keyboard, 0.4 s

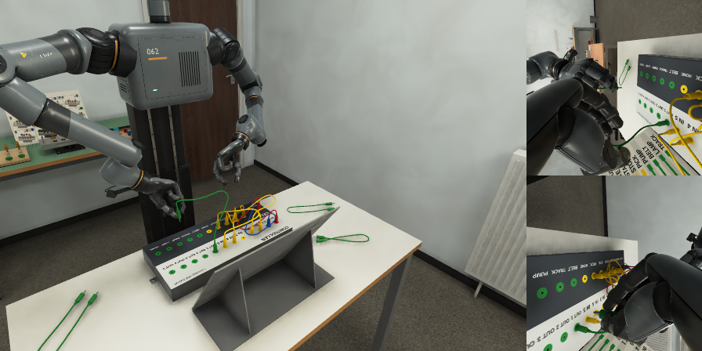R -265 570 831, 56 78 -28, 36 8 93, 4, tips 17 35 124, 24 56 125, 6 55 125, -14 43 56. L -103 518 951, 24 67 -71, 95 0 32, 25, tips 17 -26 124, 25 -68 125, 6 -67 124, -13 -41 67. Base. Camera 763, 1 46 89, 100 -2 0

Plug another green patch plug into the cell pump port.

R> d4 f4 w6 q1 x4
